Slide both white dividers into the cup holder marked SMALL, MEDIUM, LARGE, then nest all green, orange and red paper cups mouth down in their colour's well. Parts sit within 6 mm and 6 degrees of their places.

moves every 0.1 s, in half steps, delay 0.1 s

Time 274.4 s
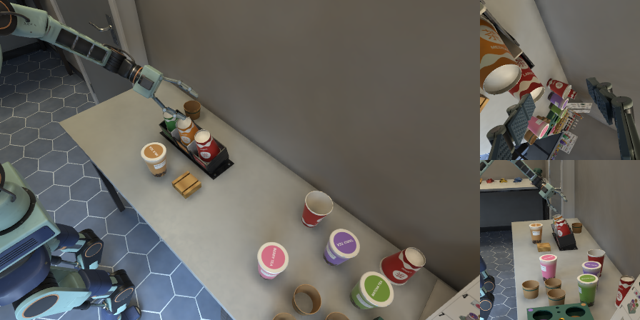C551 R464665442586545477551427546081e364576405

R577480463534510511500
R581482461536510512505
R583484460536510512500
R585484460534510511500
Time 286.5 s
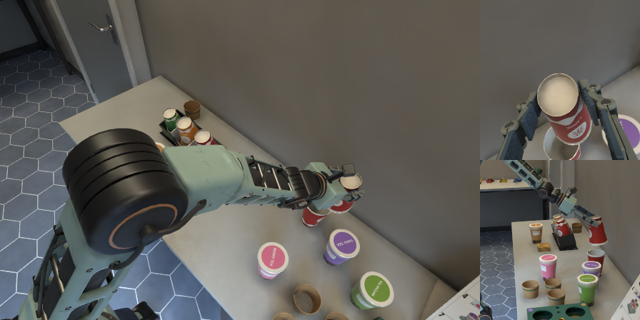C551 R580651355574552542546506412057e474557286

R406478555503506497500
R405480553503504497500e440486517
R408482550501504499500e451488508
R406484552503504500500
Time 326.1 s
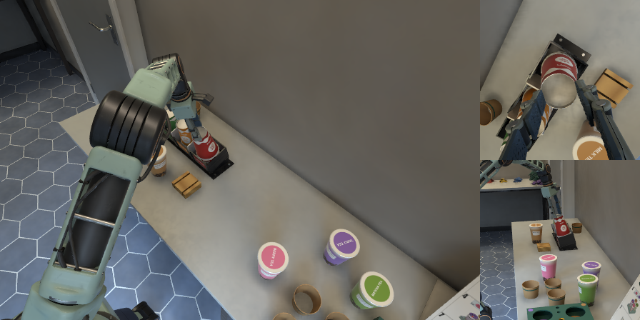C551 R473672420519596519508518402049e463576324

hold
hold
R501506501
R503512503
R503514503
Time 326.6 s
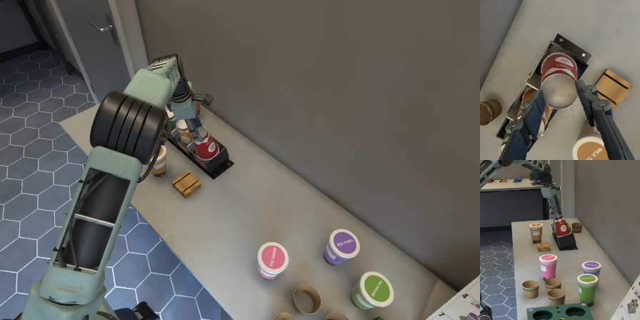C551 R473673421519596519508518402049e463577325

R503516503
R503518503
R504520504
R504520504
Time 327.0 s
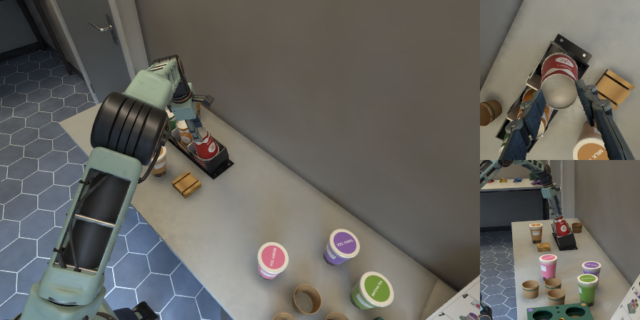C551 R473674421519596519508518402049e463577325

R503522503
R503522503
hold
R504522504499500501497
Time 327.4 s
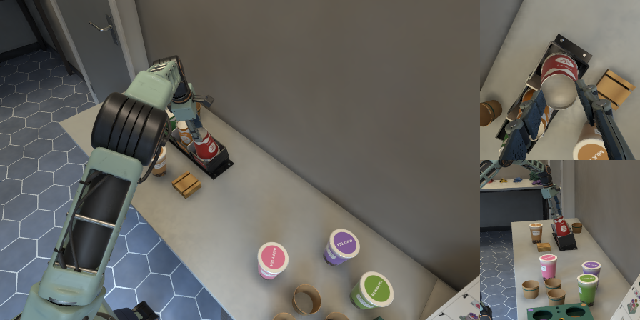C551 R473674421519596520508518402049e463578325

R504522504499500501496
R504522504497500500490
R504522504499500499504
R504524501500500500507
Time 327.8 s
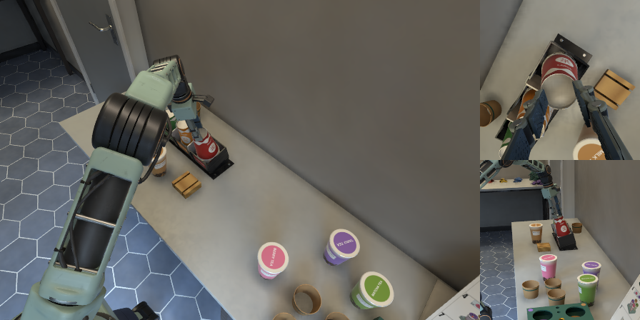C551 R473674421519596519508518402040e463578325

R504522501
R504520501499500501497
hold
hold
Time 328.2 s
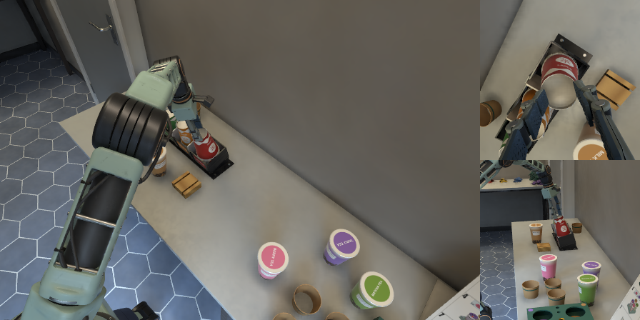C551 R474674421519596519508518402047e463578325

R501510499500500500505
R500500497
R498490496497500500500
R496482496
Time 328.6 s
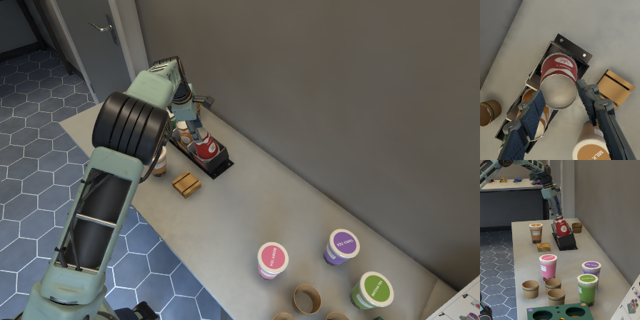C551 R474674421519596519508518402053e463577324

R496484496
R497490497
hold
R500498500
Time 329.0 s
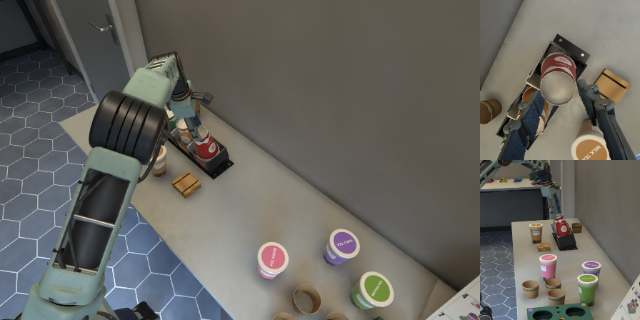C551 R473671420519596519508517402053e463576324

hold
hold
R494480494500500500504
R488460489500500500523
R485448483
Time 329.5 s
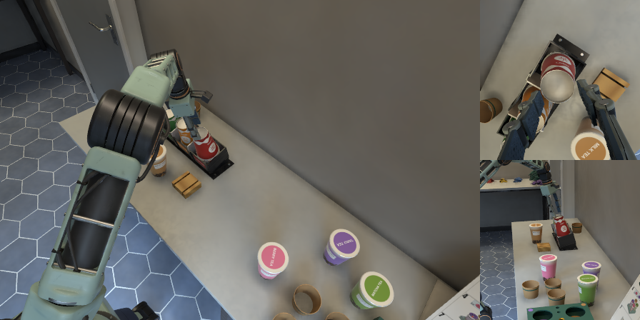C551 R472668419519596519508517402058e462575323

R484448482499500501536
R481446482
R481448479
R481450479
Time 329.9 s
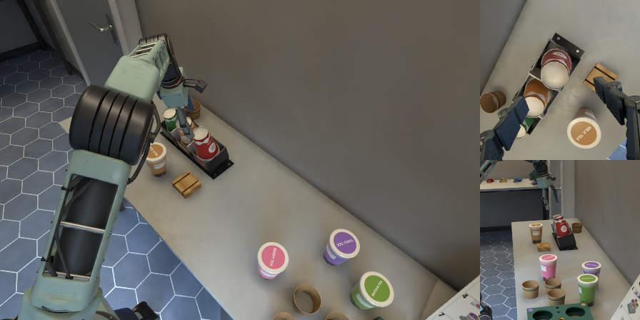C551 R468655415518597519508517402099e460568316

R483456483499500499500
R490474490
hold
hold
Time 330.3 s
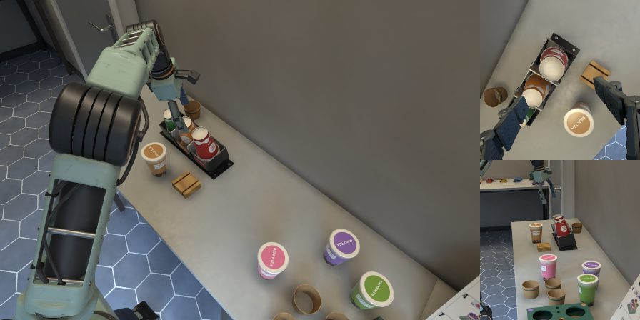C551 R465649412519596518509517402099e458565313

hold
hold
hold
hold
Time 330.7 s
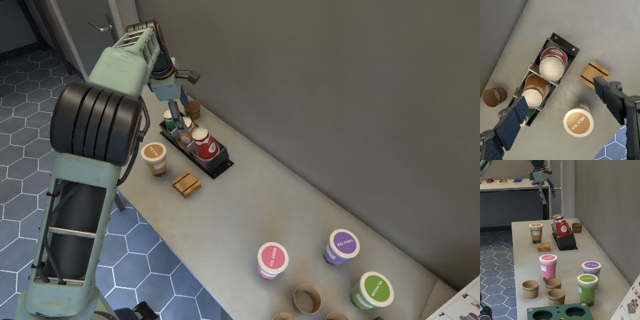C551 R465649412519597518508517402099e458565314

hold
hold
hold
hold
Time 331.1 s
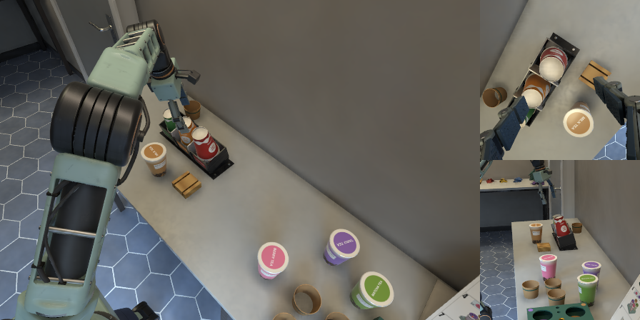C551 R465649412519597518508517402099e459565314

hold
hold
hold
hold
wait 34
done
